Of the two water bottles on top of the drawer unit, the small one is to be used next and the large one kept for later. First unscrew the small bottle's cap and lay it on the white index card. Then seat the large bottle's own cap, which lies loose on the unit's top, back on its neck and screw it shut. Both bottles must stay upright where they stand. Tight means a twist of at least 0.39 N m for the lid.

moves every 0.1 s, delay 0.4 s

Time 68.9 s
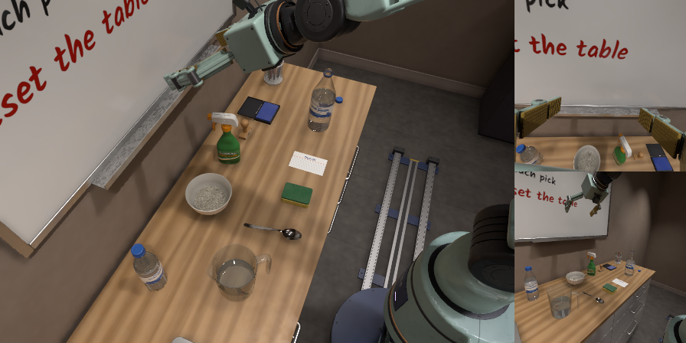C553 R462621413426555539549504587176e614513335

hold
R500502500
R500507500e500508500
R500515500e501516500
R500521500e500521500
R500525500e498521501
R500525500e498521501
R500522500e499521500
R500521500e500521500
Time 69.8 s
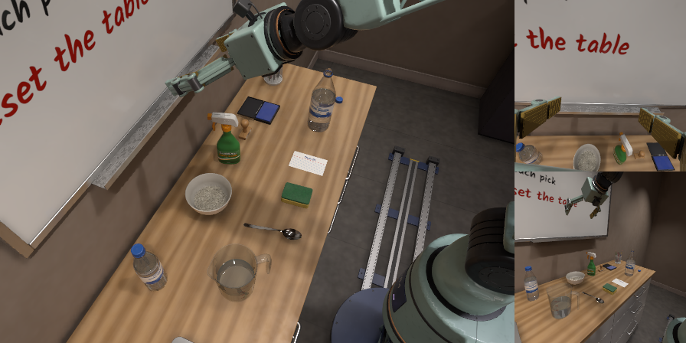C553 R462626413426555539549503587176e614517335

R500520500e500521500
R500520500e500520500
R500520500e500520500
R500520500e500521500
R500520500e501521500
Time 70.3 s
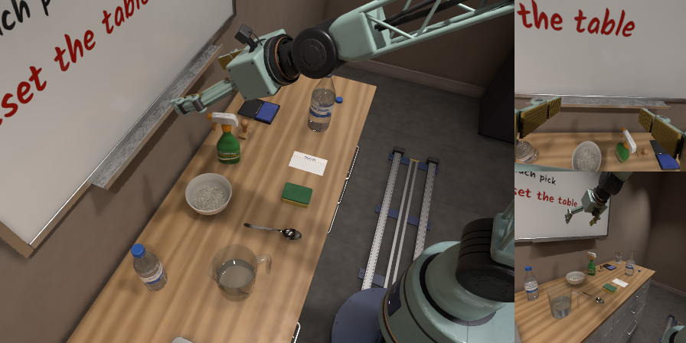C553 R462639413426555539549503587176e614528335

R500516500e503520499
R500510500e503515498
hold
hold
hold
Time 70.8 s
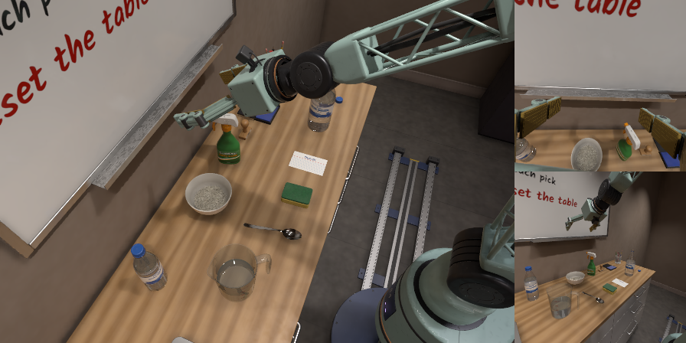C553 R462650413426555539549504587176e614540335

R500501500
hold
R497503497500499499493
R492507491499497497500
R486512484497495494482
R482515479496493492500
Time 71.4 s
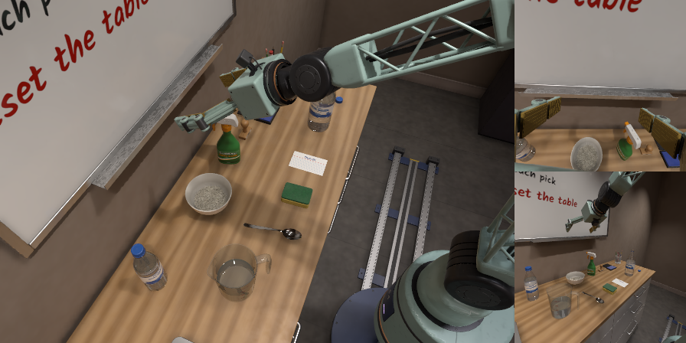C553 R462651413426555539549503587176e615543334

R479517474497491491479
R477521466496489489500
R475524458495487486472
R475525456495486485500
R478525455495485485470
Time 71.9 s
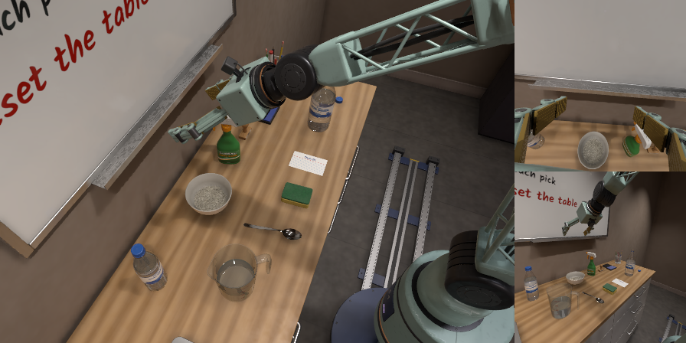C553 R456657406429563531542502591154e610544336

R482523456495485485500
R483522459496486485471
R486519461497486486500
R487518463497486486471
R488515466498487487500
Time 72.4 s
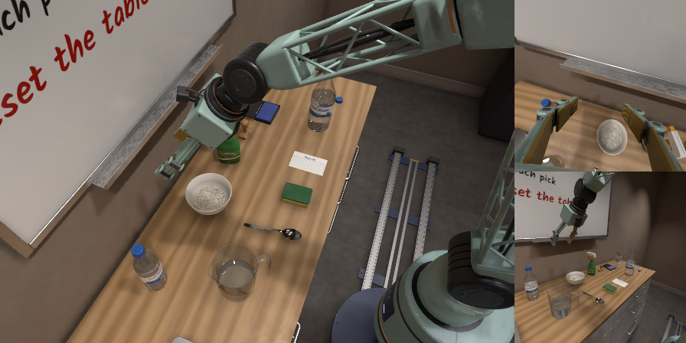C553 R444670384444582511520500598104e593547340

R487514468499488487477
R487513469499488488500
R487512470500488489500
R488510472501489490500
R487510472501490490500
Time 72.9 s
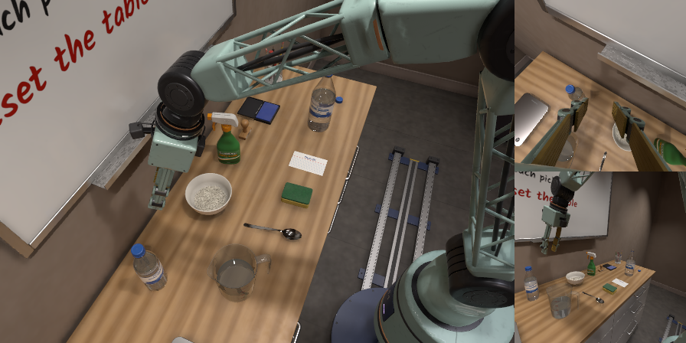C553 R437679365466594499496500600059e573553341

R486510475501490491500
R486509476502491492500
R489507479502492493500
R490507482502494494500
R493505487501495496500
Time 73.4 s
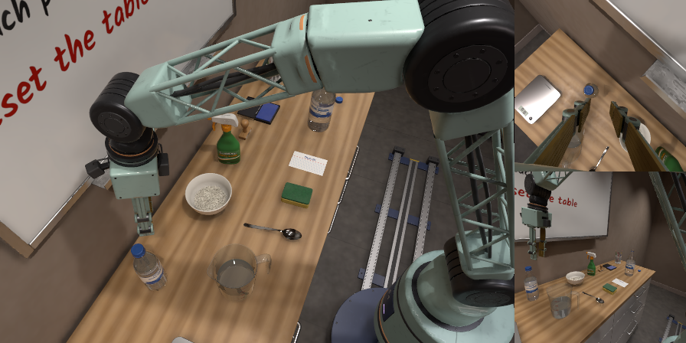C553 R430685349487599497476500597050e553562338

R495503490501496497500
hold
R499501498
hold
hold
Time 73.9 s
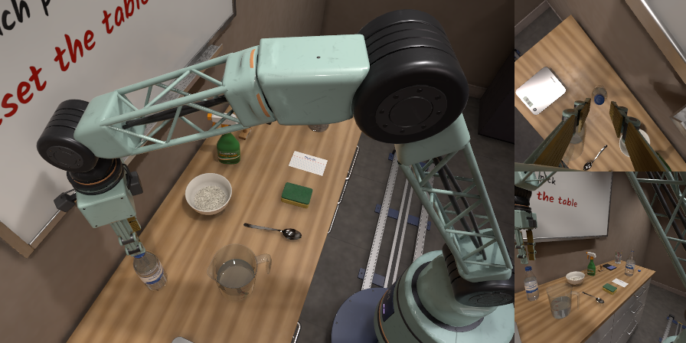C553 R425688339499600500464500593050e539570333

hold
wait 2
R499506499
R498514499
R498520499
R498520500
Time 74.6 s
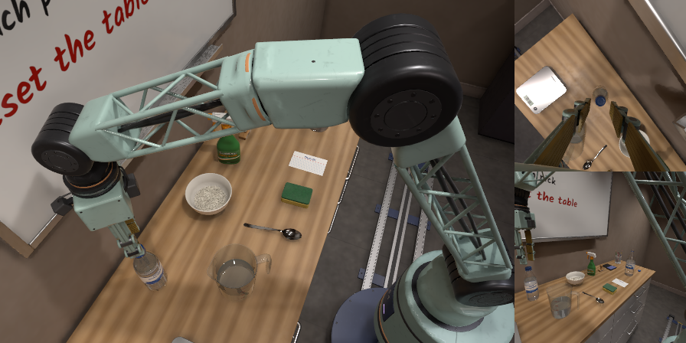C553 R424688339500600500463500593050e537571332

R499515500
R500510500
R500504500
R500501500
hold
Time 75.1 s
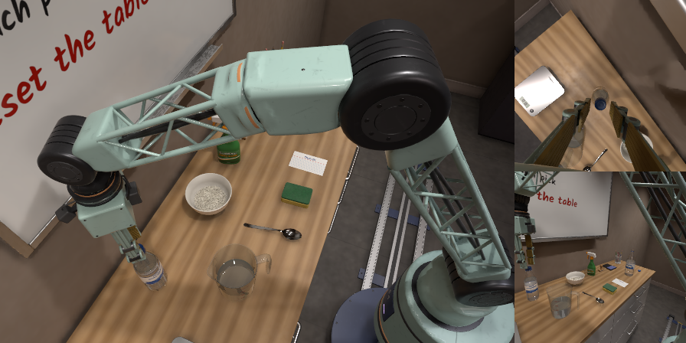C553 R423696338500600500463500593050e535573332

R500499500500500500460
R500500500500500500460
R500500500500500500460
R500500500500500500460
R500500500500500500469
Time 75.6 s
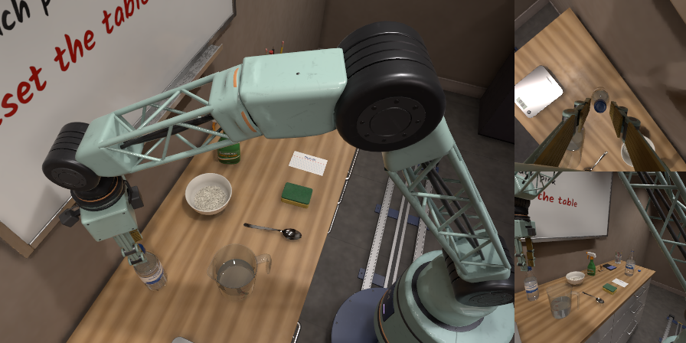C553 R423698338500600500463500593050e534573332

hold
R500502500
R500506500
R500510500
R500515500
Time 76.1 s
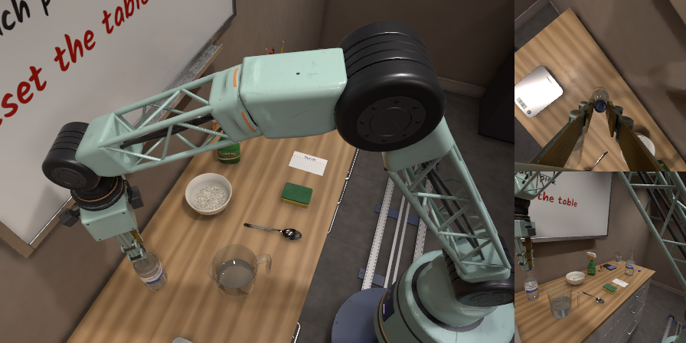C553 R423698338500600500463500593030e534573332

R500517500
R500518500
hold
hold
R500522500
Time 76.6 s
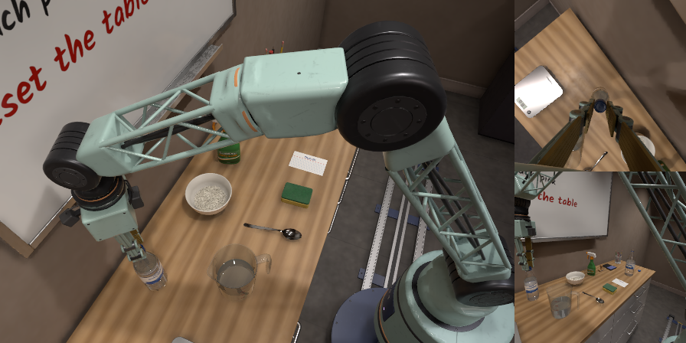C553 R423699338500600500463500593030e534573332

R500526500500499500500
R499527500500495499500
R499527500500490499500
R500527500500481499500
R500526500500473499500
R500524500500467499500
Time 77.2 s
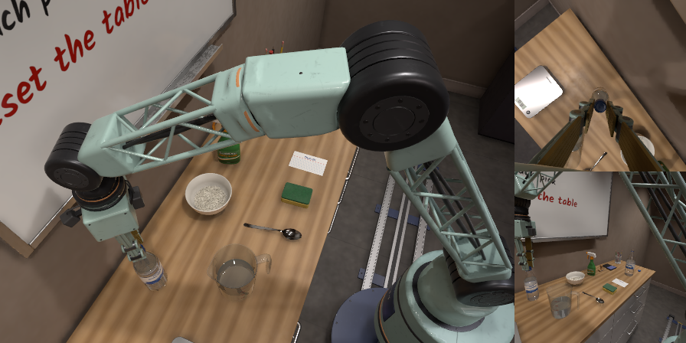C553 R423699338499600500462499592030e534573332

R500523500500463499500
R501523500500472498500
R501523500501488498500
hold
hold
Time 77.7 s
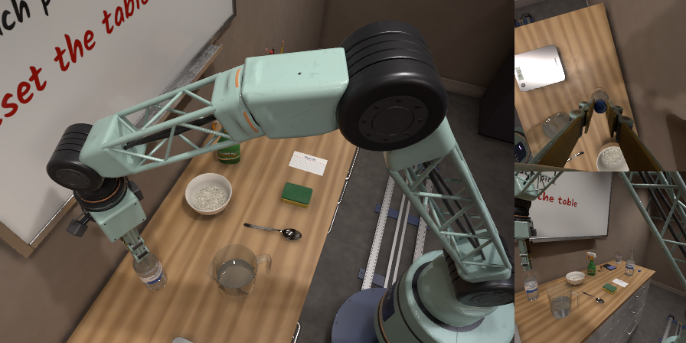C553 R423700338498600500426499567030e534573333

R500520500500487499500
R500517500501474499500
R501514500501466499500
R501511500501462499500
R501509501501460499500
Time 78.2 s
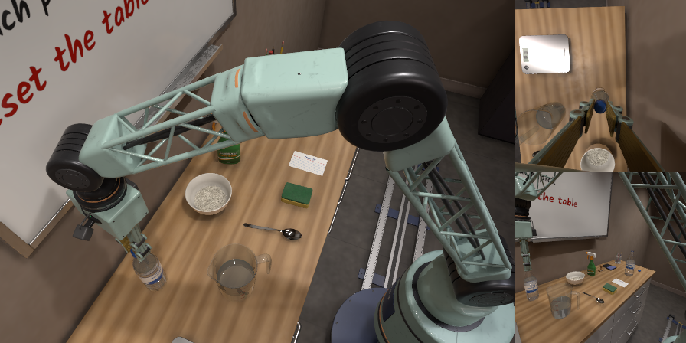C553 R423700338499600500415499553030e534573333

R501507500501460499500
R501504500501460499500
R500504500501460499500
R500504501501460499500
R500504501501460500500
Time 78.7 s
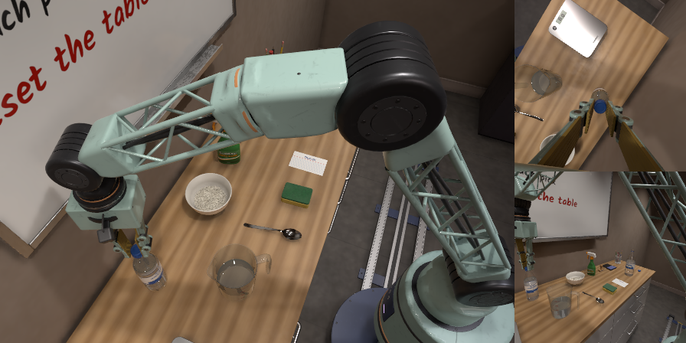C553 R423700338499600499401499488030e534573333

R500504501501460500500
R500504500502460500500
R500504500502460500500
R500504500501460500500
R500504501501460500500
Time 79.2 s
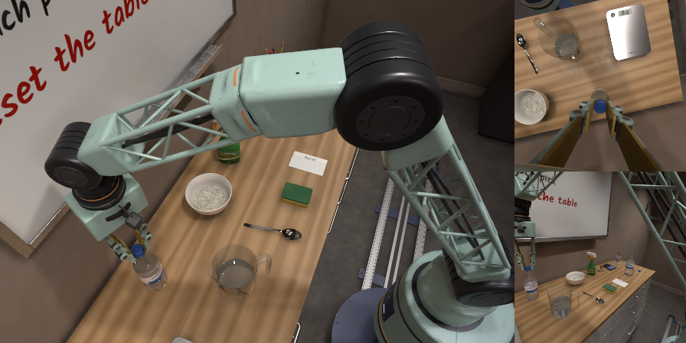C553 R423699338500600499437499423030e534573333

R500504501501460501500
R500504500501461501500
R500504500501460501500
R500504500501460501500
R500504501501460501500
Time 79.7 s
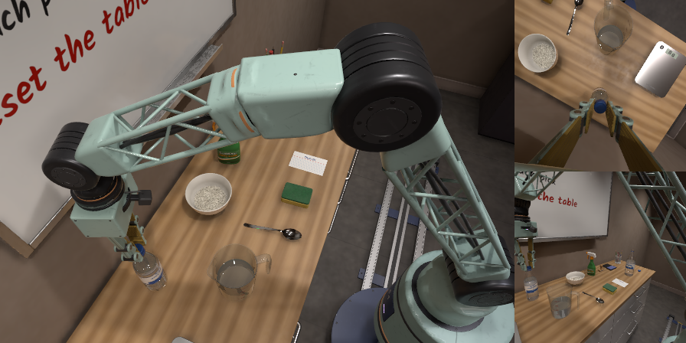C553 R423699338501600499507499400030e533574333

R500504500500460501500
R500504500500460501500
R500504500500460501500
R500504500500460501500
R499504500500460501500
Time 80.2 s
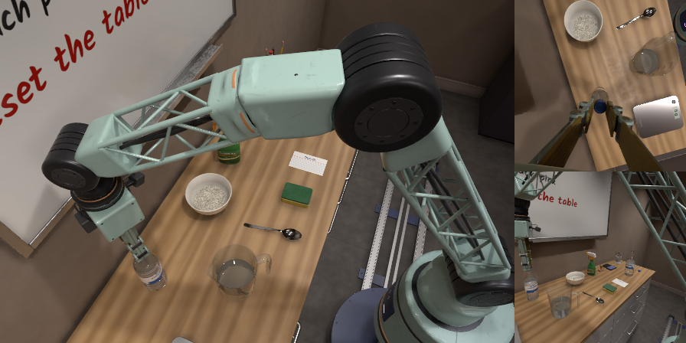C553 R423699338501600500574499432030e533574332

R500504500500460501500
R500504500499460501500
R500504500499460501500
R500504500499460501500
R500504499499460501500
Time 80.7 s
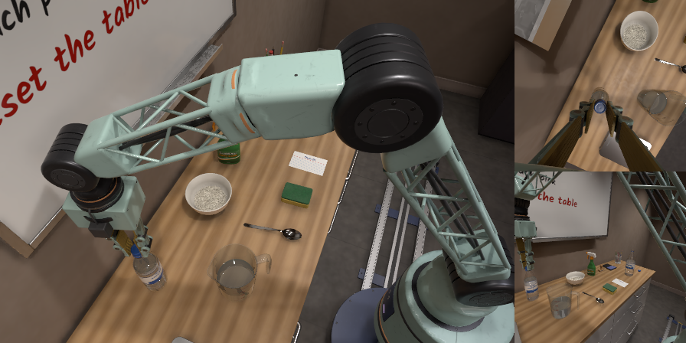C553 R423699338501600500600499501030e533574332

R500504500499460500500
R500504500499461500500
R500504500499466500500
R500504500499472500500
R500501500500484500500
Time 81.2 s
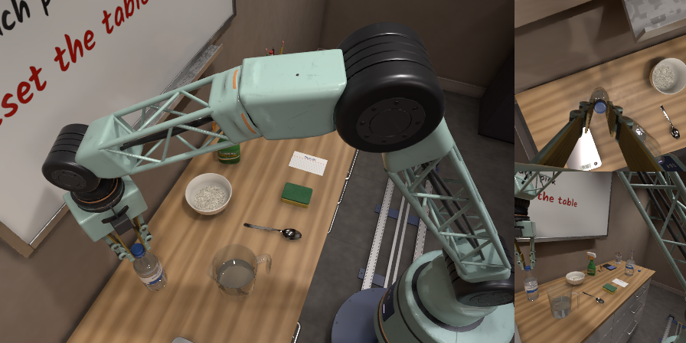C553 R423699338500600501571499570030e534573332

R500497501
R500493500500499500500
R500489500
R500486500
R500485500
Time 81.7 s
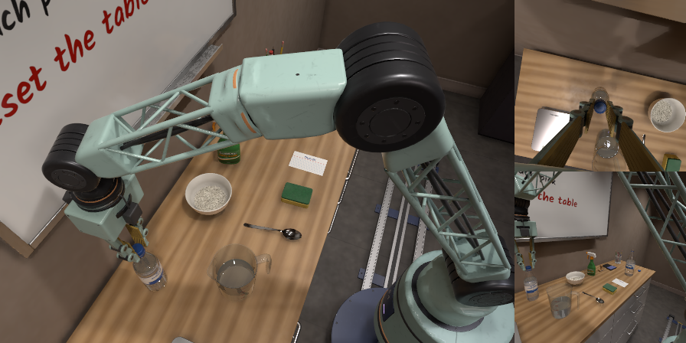C553 R423699338500600500531500595030e534573332

R500487500
R500491500
hold
R500499500
hold
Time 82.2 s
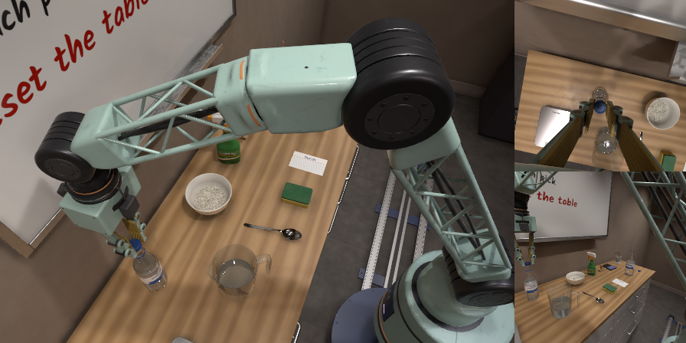C553 R423692338500600500530500595030e536572332

hold
R506499506500502503500
R514497513500503507500
R523495521500505512500
R530497528501507516500
R535500533502508518500
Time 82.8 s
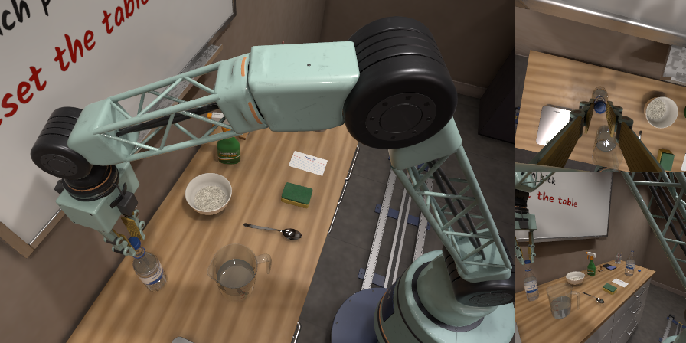C553 R423690338500600500530500595030e536572332

R538502534502509518500
R540505536503509518500
R542507539503510518500
R545509541503511517500
R546511543503511514500
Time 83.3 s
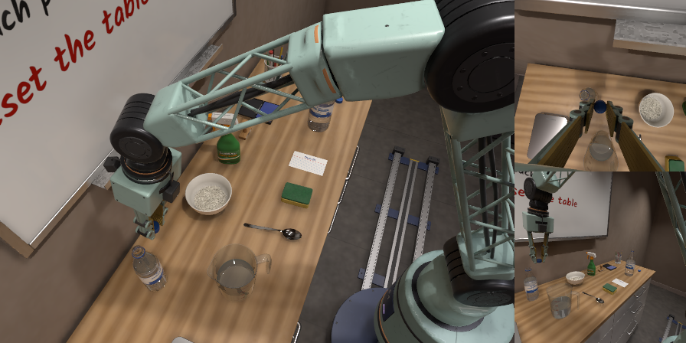C553 R436690351478597502539507592030e561558336

R546512542503511508500
R546514542502511502500
R547515543500511498500
R547515545499512496500
R547516546499512495500
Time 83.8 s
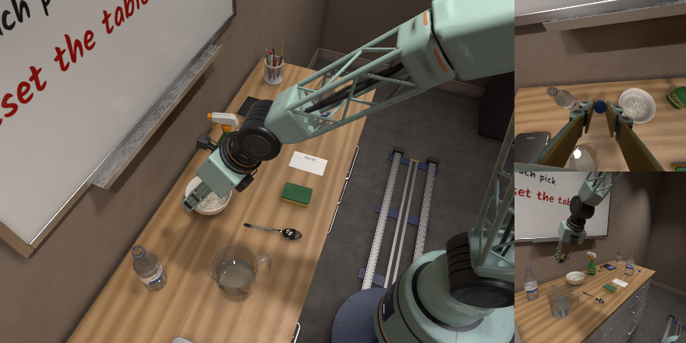C553 R459694372447584512551520584030e591547338

R547518547499512494500
R549517548498512495500
R548518547498512495500
R548518547498512494500
R548521547498512494500
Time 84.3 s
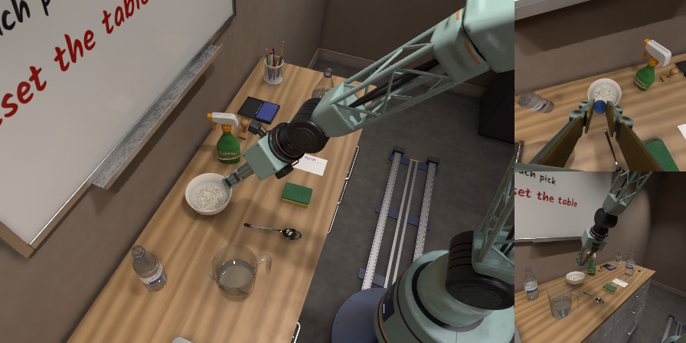C553 R483702393450584522566521572030e599546341

R549522546498512494500
R548523545497512494500
R547525544495511493500
R546528543493511491500
R544532540490511488500
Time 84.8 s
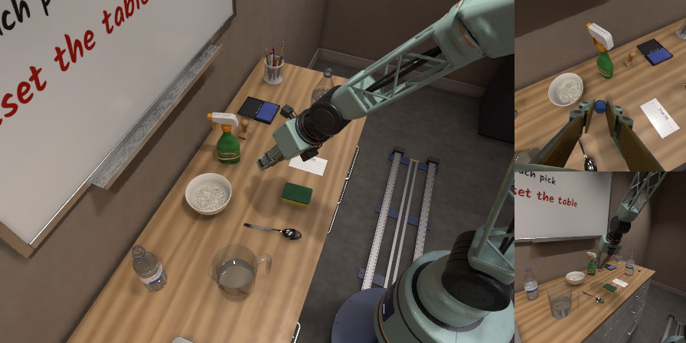C553 R507712416461588527581518556030e600546348

R540536536488511486500
R534539530487510485500
R526539522487509486500
R517534515490506489500
R509525508493503492500
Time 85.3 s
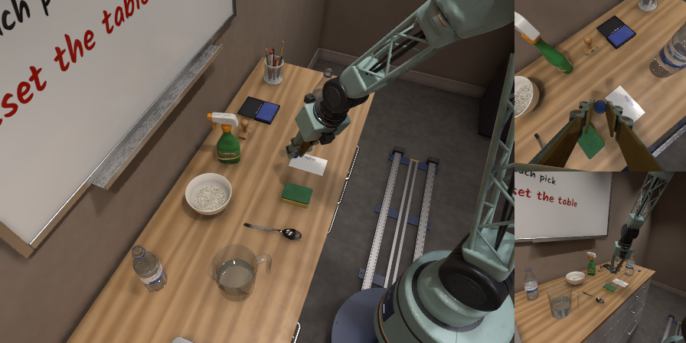C553 R531726438477595522592514536030e595551367

R504515503497502495500
hold
hold
hold
hold
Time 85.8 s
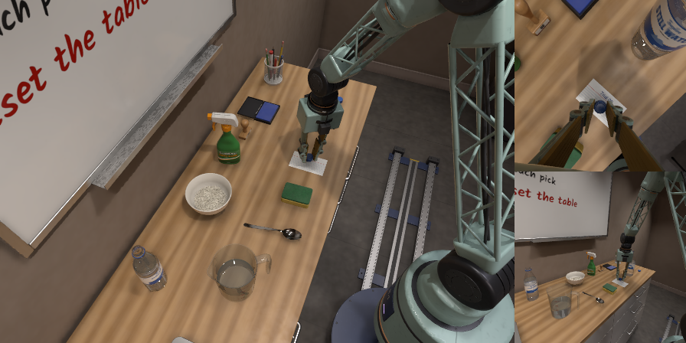C553 R543745448498600500597502523030e583563392

hold
R500503500
R500506500
R500509500
R500509500
R500507500
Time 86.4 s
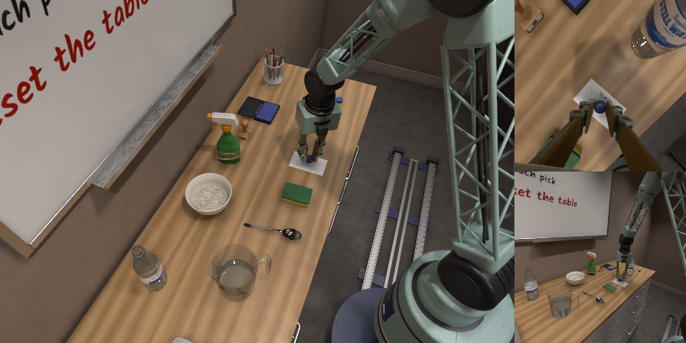C553 R543746448500600500598500522030e582564393

R500504500500500500520
hold
hold
hold
hold
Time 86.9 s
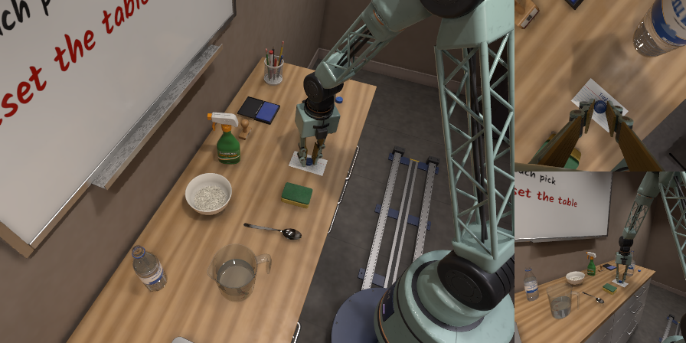C553 R543750448500600500598500522030e580566396

hold
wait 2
R502495501501500501500
R506487501502500502500
R513475503506501504500
R520467505509502506500
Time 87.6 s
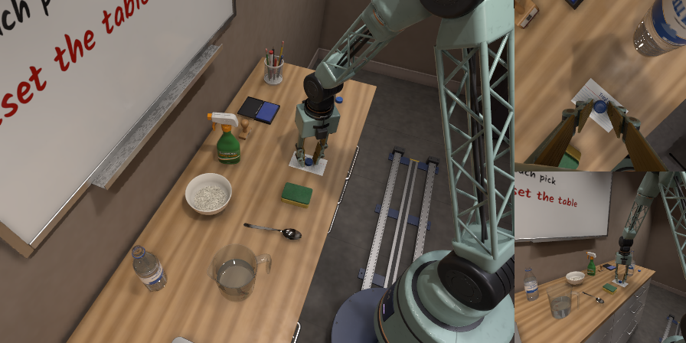C553 R543750448500600500598500522048e580566396

R528461508513503508500
R533461511515504508500
R538460514516504507500
R541460519516505506500
R544463524514505504500
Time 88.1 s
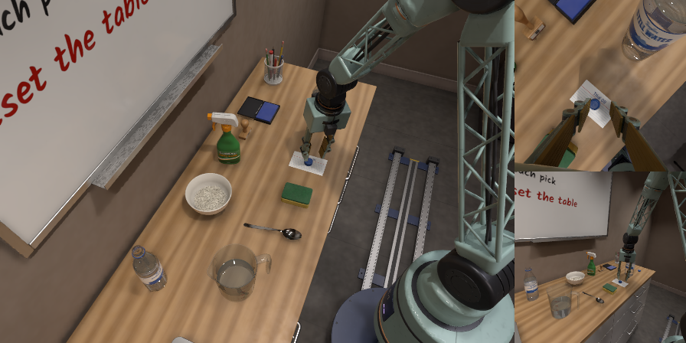C553 R548740450494599508598504521050e590559387

R545467529511505501500
R546472536509506499500
R546477540507506498500
R544485546506506497500
R542492551504506497500
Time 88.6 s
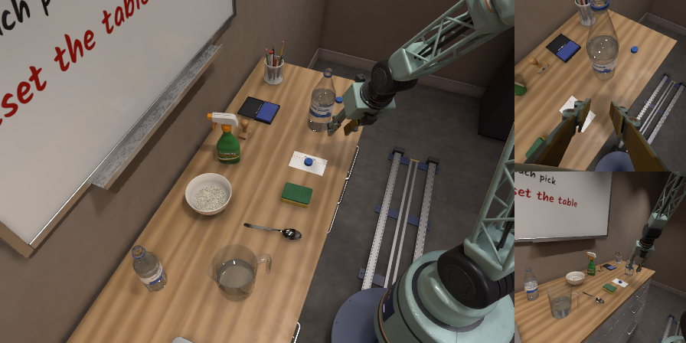C553 R569719458482591536598513515050e613547363

R537500555503506498500
R532507557502505498500
R524515558500501495500
R515522558497499494500
R505528553492502496500
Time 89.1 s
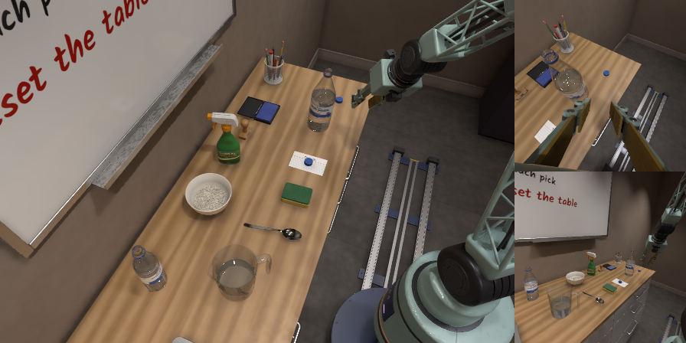C553 R590708480487587548599511507050e620547363

R496530547489505498500
R488531541487504498500
R482531534486504498500
R478531530485503498500
R476530525486503498500
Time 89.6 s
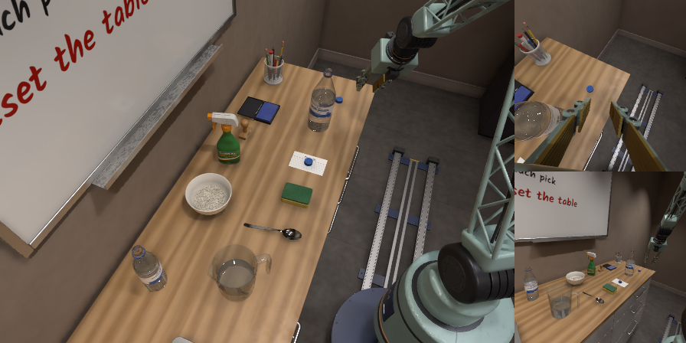C553 R599716510492591541600510499050e619556392

R476529521486503498500
R480524515489502498500
R487519510493501499500
R493510504497501500500
hold
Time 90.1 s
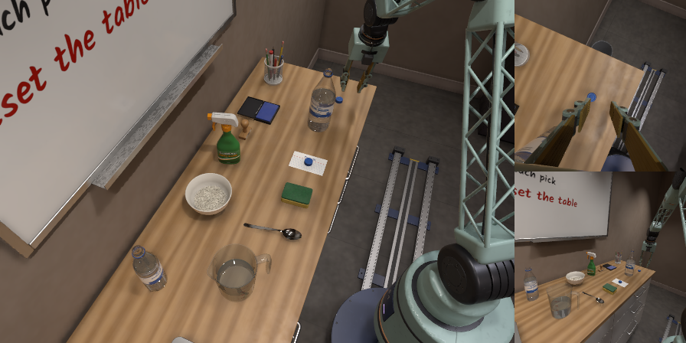C553 R589733528498599513599504490050e609577425

hold
hold
hold
hold
hold
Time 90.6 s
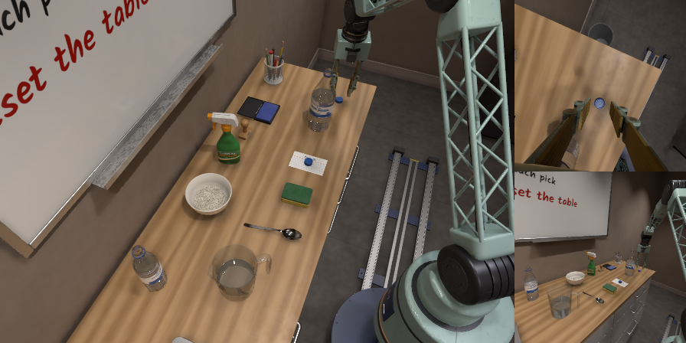C553 R583741533501600499599499487050e604589439

R500506499
R499513498
R499518498
R499519499
R500514499
